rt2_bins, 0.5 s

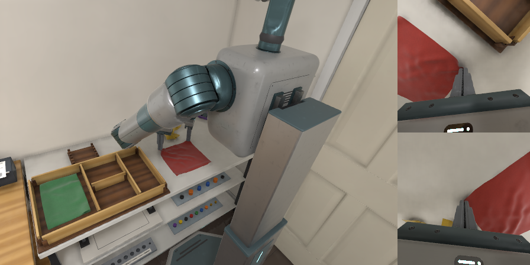R 580 -178 16, 0 0 -100, -71 71 0, 2. L 582 29 21, 0 0 -100, 72 70 0, 2. Base. Camera -319 550 855, 62 -56 -56, -60 -79 12

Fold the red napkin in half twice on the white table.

0 110 128 155 129 125 165 248 111 129 154 127 127 91 248 128 128 128
